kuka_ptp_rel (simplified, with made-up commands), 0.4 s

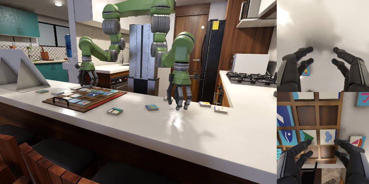R joints -7 -43 86 68 123 144 -141, 403 -159 1012, 0 0 -100, 1 -100 0, 60, tips 18 -38 147, 18 38 146, -18 38 147, -18 -37 147. L joints 30 3 56 52 123 144 -47, 485 436 1007, 0 0 -100, 76 65 0, 53, tips 18 35 146, 18 -34 146, -18 -34 146, -18 34 147. Torso joints 824. Base. Camera 1122 546 1225, -87 -42 -26, -44 90 2

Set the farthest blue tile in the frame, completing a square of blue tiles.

R: PTP_REL {A1 1.43, A2 -0.25, A3 -0.11, A4 0.22, A5 0.71, A6 -0.37, A7 -0.99}
R: GRIP(60.0)
L: PTP_REL {A1 -0.86, A2 -1.11, A3 1.11, A4 0.56, A5 -0.96, A6 0.78, A7 0.13}
SET_base({forward 0.0, left -53.0, turn_left -0.10})
